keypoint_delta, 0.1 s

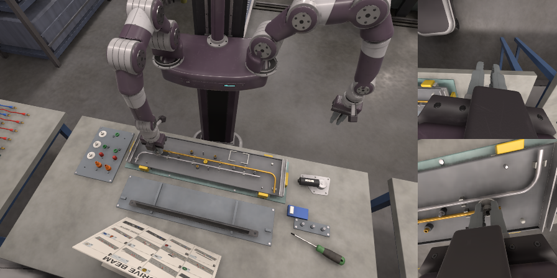R -252 949 496, 0 100 1, -97 0 24, 15. L 522 854 580, -1 100 0, 92 1 -39, 16. Base. Camera 1015, -2 87 50, 100 2 0

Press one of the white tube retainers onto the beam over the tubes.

R500507500486501503515501496 L500500500496500502504500498 B500500500
